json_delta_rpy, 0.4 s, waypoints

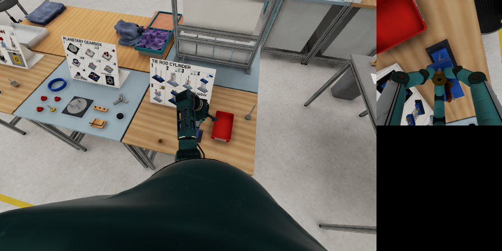R 546 57 971, 1 0 -100, -55 83 -1, 19, tips 0 -18 152, 16 9 151, -16 9 151. Base. Camera 95 14 1720, 48 11 -87, 21 -98 0

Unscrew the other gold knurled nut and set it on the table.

{"arm": {"position": {"x": 0.2, "y": 0.1, "z": 8.5}, "grip": 0.03, "thumb": {"thumb_x": 0.0, "thumb_y": 17.3, "thumb_z": -8.7}, "index": {"index_x": -20.7, "index_y": -12.2, "index_z": -12.7}, "middle": {"middle_x": 21.5, "middle_y": -12.1, "middle_z": -13.3}}}
